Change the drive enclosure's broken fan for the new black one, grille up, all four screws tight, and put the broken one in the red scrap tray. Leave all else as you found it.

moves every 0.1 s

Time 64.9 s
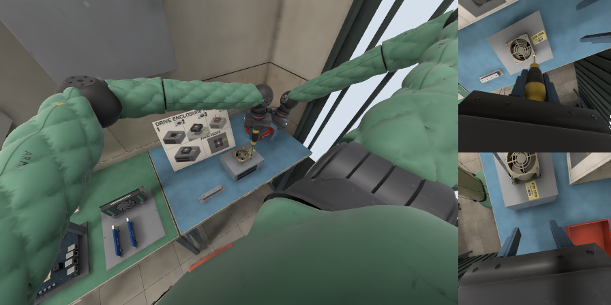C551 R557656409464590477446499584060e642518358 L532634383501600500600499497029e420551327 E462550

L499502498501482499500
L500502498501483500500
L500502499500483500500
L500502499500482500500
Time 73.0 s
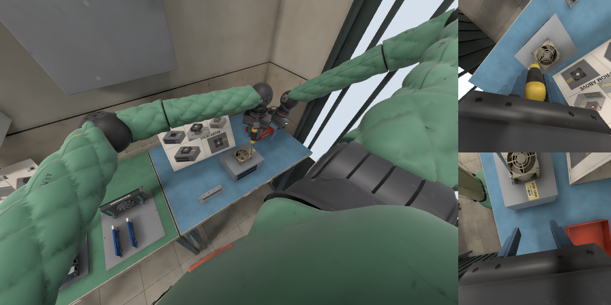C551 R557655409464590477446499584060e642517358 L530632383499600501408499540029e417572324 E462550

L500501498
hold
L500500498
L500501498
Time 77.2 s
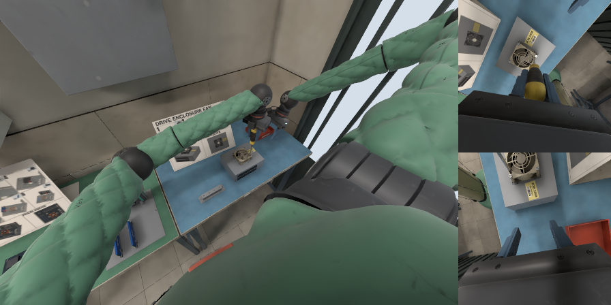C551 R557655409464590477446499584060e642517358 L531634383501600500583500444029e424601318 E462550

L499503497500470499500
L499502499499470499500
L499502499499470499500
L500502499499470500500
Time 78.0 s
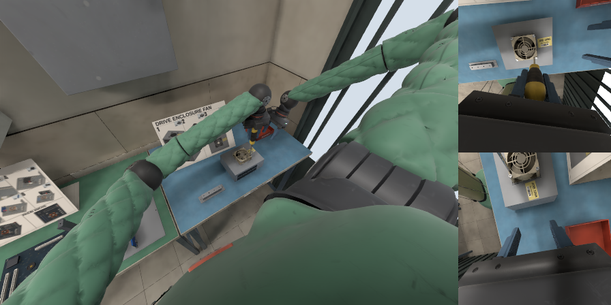C551 R556655409464590477446499584060e642517358 L530634384500600501596499527029e429612314 E462550

L500502498500469499500
L500503498500470499500
L500502498500471499500
L500502498500470499500
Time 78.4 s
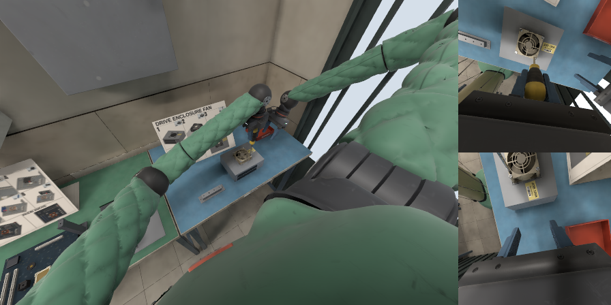C551 R556655409464590477446499584060e642517358 L530634384500600501576499565029e433618311 E462550

L499502499500470498500
L499503499500470498500
L500498499500500500500
R500500500
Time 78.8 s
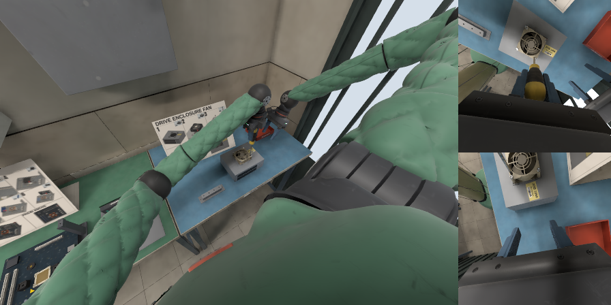C551 R556655409464590477446499584060e642516358 L529634384499600501566500575029e435621310 E462550

hold
hold
R501501501 L499499500
L500499500
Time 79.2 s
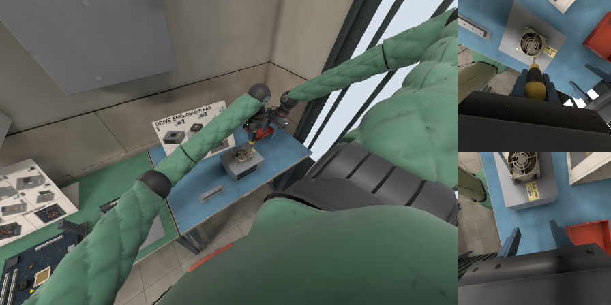C551 R556655409464590477446499584060e642516358 L529634384499600501566500575029e435621310 E462550

L500496499e503492505
L501492498e500487507
L499489498e498484509
L499486498e498482510
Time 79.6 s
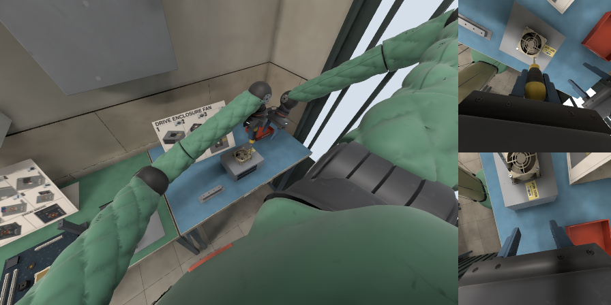C551 R556655409464590477446499584060e642517358 L529631384499600501566500575029e433618311 E462550

L500487499e499482510
L500489499e500483509
L500492498
hold
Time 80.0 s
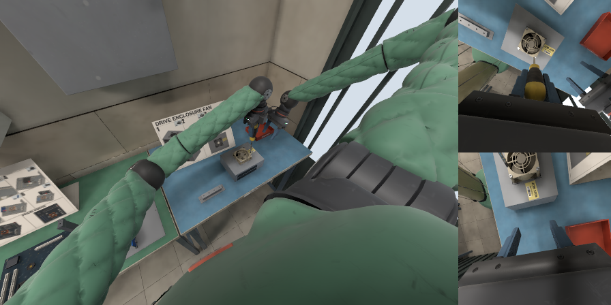C551 R556655409464590477446499584060e642517358 L529627384499600501566500575029e431612314 E462550

hold
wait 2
R499498499
L499498499
R499498499 L498498499 B500500499
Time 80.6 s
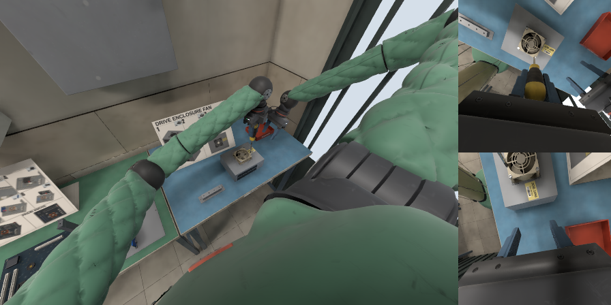C551 R556655409464590477446499584060e642517358 L529627384499600501566500575029e431612314 E462550

R498498499 B500500498
R497498498 L498499498
R497498498500499500500 L498499498500499500500 B500500498
R497498499 L497498499 B500500497
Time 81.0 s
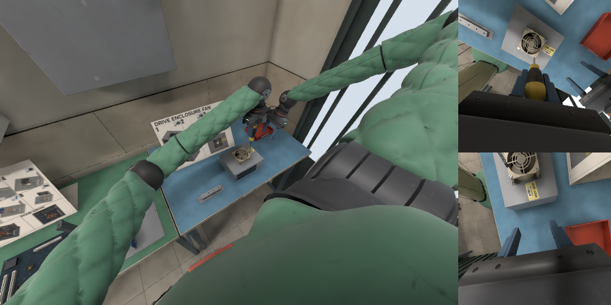C551 R555655409464590477445500584060e642518358 L528628384499600501566500575029e430613314 E462550

R497498500 L497497499 B500500497
R496498500 L496498499 B500500497
R495498499500499500500 L496498497501499500500 B500500497
R495498499 L496498497 B500500496
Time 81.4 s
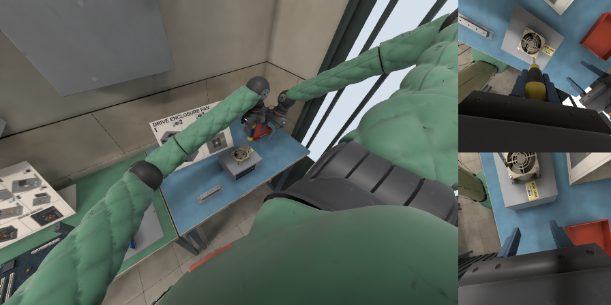C551 R553655410464590476444500583060e642520359 L527627384499600502565499576029e429613313 E462550

R494498499 L495498499500499500500 B500500496
R494498499501499500500 L495498499 B500500496
R494498500 L494498499500499500500 B500500495
R493498500500499500500 L494499499 B500500495
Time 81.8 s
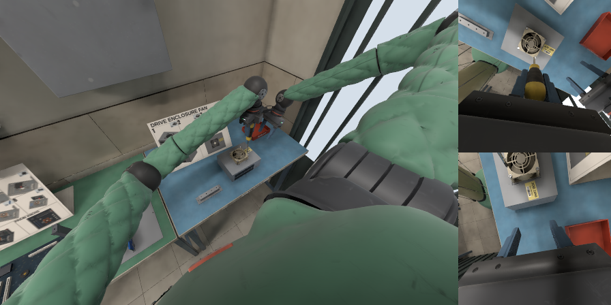C551 R551655410464590476444499583060e642522359 L524627384499600501564499577029e428613313 E462550

R493498500 L494499499500499500500 B500500495
R492498500500499500500 L493498499500499500500 B500500494
R492498500500498500500 L493498499500499500500 B500500494
R492498500 L493498499500498500500 B500500494
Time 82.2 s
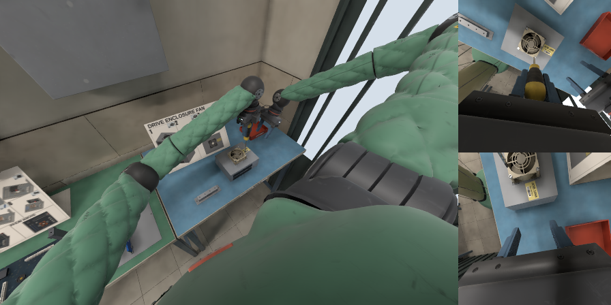C551 R547655411465590475442500581060e642526360 L522627385499600501563499578029e426614312 E462550

R492498500500499500500 L492498498 B500500494
R491498500501499500500e502524504 L492498498500499500500 B500500493
R491498499501498500500 L492498499500499500500 B500500493
R490498499 L492498499500498500500 B500500493
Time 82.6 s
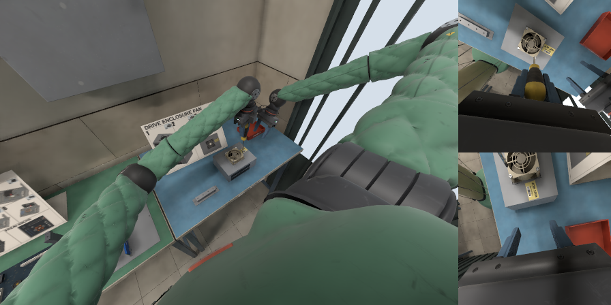C551 R544656412465590475440499580060e642530361 L518628385499600501561500579029e424614311 E462550

R490498500500499500500 L491499499 B500500493
R489498500500498500500 L491498499500499500500 B500500492
R490498500 L491497499500498500500 B500500492
R490498499500498500500 L491498499 B500500492
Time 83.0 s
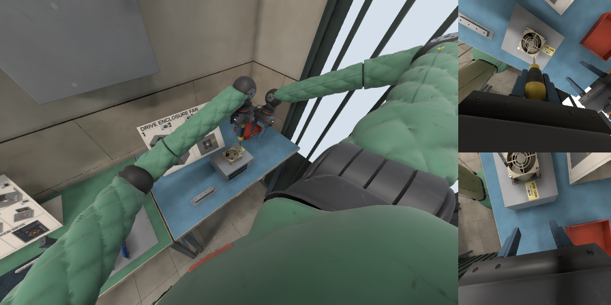C551 R539656413466590474438500579060e644539362 L514628385499600501559500581029e421615310 E462550

R489496499 L491498497501499500500 B500500492
R489497498500498500500 L490498497501498500500 B500500491
R491497499 L489498498500498500500e496496502 B500500491
R491498499501498500500e507571488 L490499499 B500500492
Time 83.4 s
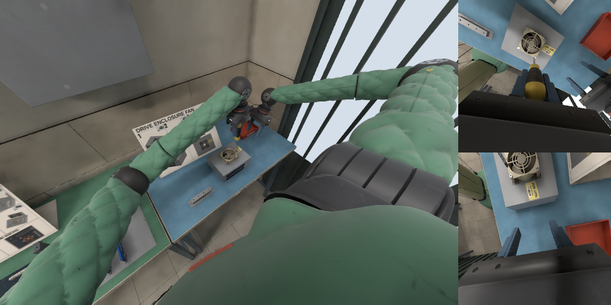C551 R534655413467590473436500577060e646553361 L510627385499600501557499582029e418615309 E462550

R489498500 L490498499500498500500 B500500491
R489499499500499500500e498573489 L490498498 B500500491
R488498499500498501500 L489498498500498500500 B500500491
R488499499 L489499498500498500500 B500500491
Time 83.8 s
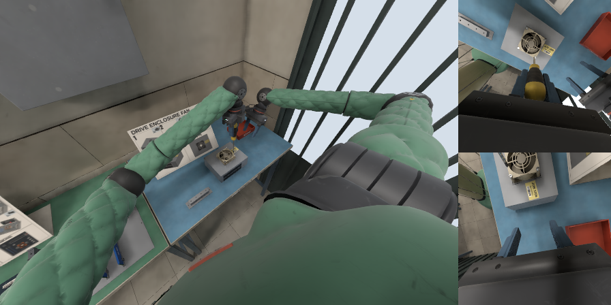C551 R529656414467590472434499575060e646576357 L506628385499600501555499584029e414616308 E462550

R487498500500498500500 L489499498500498500500 B500500491
R487497500 L489497498 B500500491
R488498499500498500500 L489498499500498500500 B500500490
R488498499501498500500 L489498498 B500500490
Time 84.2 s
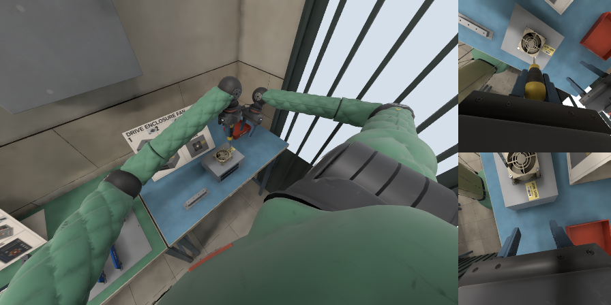C551 R524656414468590471432500574060e643586358 L501628385499600501553499585029e412616307 E462550

R488498499501498500500 L489498498500498500500 B500500490
R488498499500498500500 L489498498500498500500 B500500491
R487498499500498500500 L489498497500498500500 B500500491
R487498499 L489498497500498500500 B500500490
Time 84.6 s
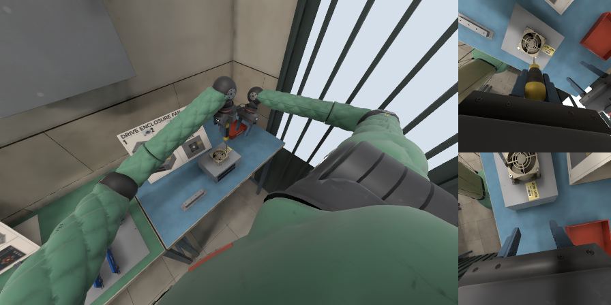C551 R518656415469590470430499572060e638594359 L497628385499600501550499586029e408617305 E462550

R487498499500498500500 L491498498500498501500 B500500490
R487498499500498500500 L490498498500498501500 B500500490
R488498499500498500500 L489498498500498500500 B500500491
R488499498 L489498497 B500500491
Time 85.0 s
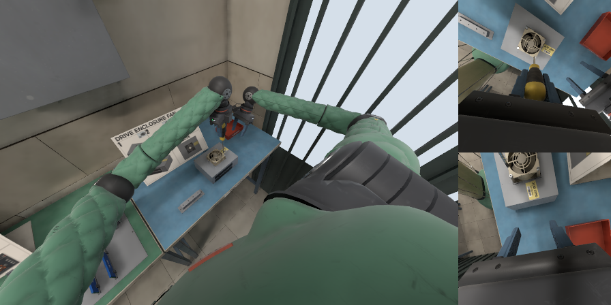C551 R513656415470590469428500570060e634600361 L492628384499600501548500588029e406618304 E462550

R487499498501499500500 L489498497500498500500 B500500491
R487498499501498500500 L489498497 B500500491
R488498498500498500500 L489498495501498500500 B500500491
R488498499500498500500 L490498495501498500500 B500500490
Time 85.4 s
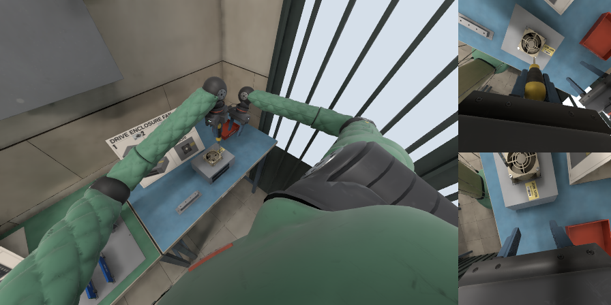C551 R508656415471590469426500568060e629605363 L488628383499600501545499589029e403618302 E462550

R488498499 L491499497500498500500 B500500491
R488498498500498500500 L490499498 B500500491
R489498498 L490499497500498500500 B500500491
R488498498500498500500 L490498497500498500500 B500500491
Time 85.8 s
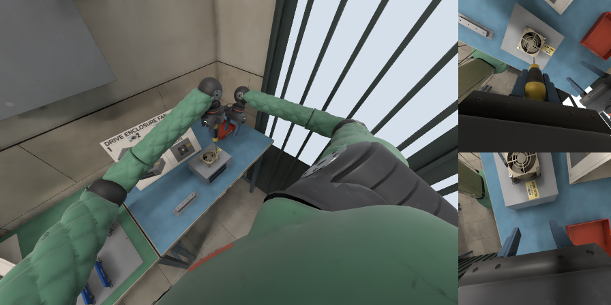C551 R503656415471590468425500566060e624609365 L483628383499600501543500590029e400619300 E462550

R488498497 L490498497500498500500 B500500492
R489498498501499500500 L491497497 B500500492
R489499498501498500500 L491498497500499500500e495497500 B500500492
R489498498 L491498497500498500500 B500500492
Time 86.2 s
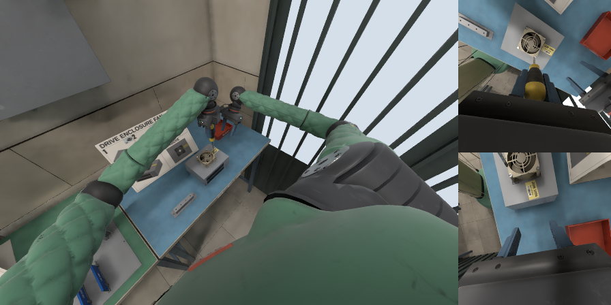C551 R498656415472590467423499564060e620612366 L480628382499600501541500591029e397619299 E462550

R490498498500499500500 L491498497 B500500492
R491498498500499500500 L492498497500499500500 B500500493
R490499497500498500500 L493498496500499500500 B500500493
R490498498 L493498496500498500500 B500500493
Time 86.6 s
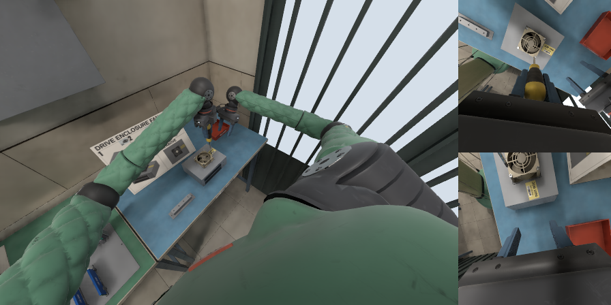C551 R494655414473590467422500562060e616615368 L476627382499600501539500592029e395619297 E462550

R491498498500499500500 L492498497 B500500493
R492498498500499500500 L492499497500499500500 B500500494
R492498497 L493499497500499500500 B500500494
R492498497500499500500 L494498497 B500500494
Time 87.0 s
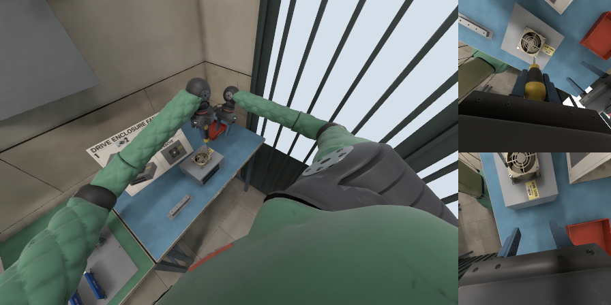C551 R490655414473590466421500561060e613617369 L473628381499600501537500593029e393620296 E462550

R492498497500498500500 L494498495501499500500 B500500494
R493498498 L494498495501498500500 B500500495
R493498498 L494498496 B500500495
R494498498501499500500 L495498498 B500500495
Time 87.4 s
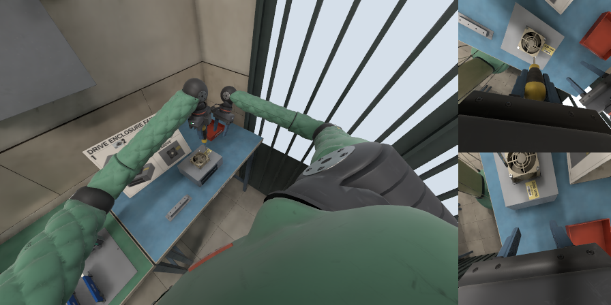C551 R487655414474590466420500560060e610618370 L471627380499600501536499593029e392621294 E462550

R494498498 L495498498500499500500 B500500496
R495498498500499500500 L495498497 B500500496
R495499498 L495498497 B500500496
R496499498 L496498497 B500500496
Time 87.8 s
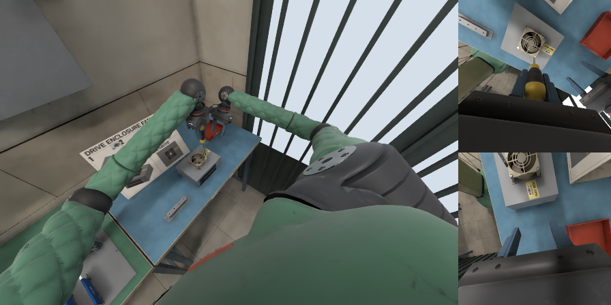C551 R485655413474590465419500559060e608619370 L469627380499600501535499594029e390621293 E462550

R496498498 L497498498500499500500 B500500497
R496498498500499500500 L497498498 B500500498
R496498498 B500500498
R497498498 L498498497 B500500498
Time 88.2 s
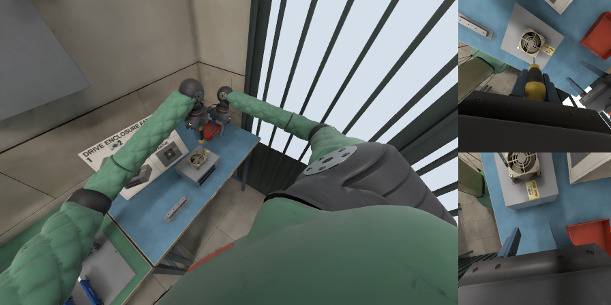C551 R484655413475590465418500558060e606620371 L468627380499600501534499594029e390621293 E462550

R498498498 L498498497 B500500498
hold
R499498498
hold
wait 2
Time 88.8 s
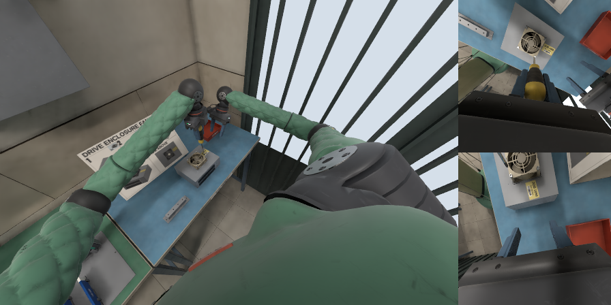C551 R483655413475590465418500558060e606620371 L467627379499600501534499594029e389621293 E462550

L500498498500501500500e498493503
L500498498500503500500e493487505
L500498499500506500500e488480506
L500499499500509500500e485475506
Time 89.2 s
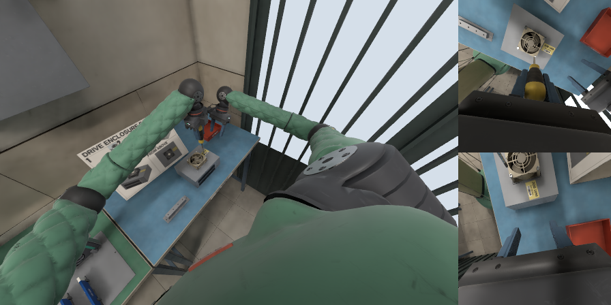C551 R483655413475590465418500558060e606620371 L468627379499600501538500592029e386616294 E462550

L500498499500512500500e484471506
L501499498500515500500e485469507
L500499498500516499500e486468507
L500499499500517499500e487468507
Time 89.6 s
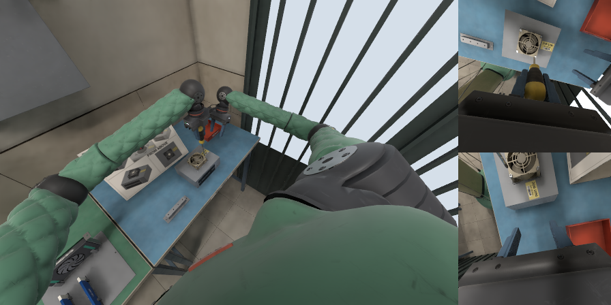C551 R483656413475590465418500558060e606620371 L468628379499600501557500582029e378604296 E462550

L501499499500518500500e489467508
L501499499500518500500e492468508
L501498499500518500500e494470507
L501498498500517500500
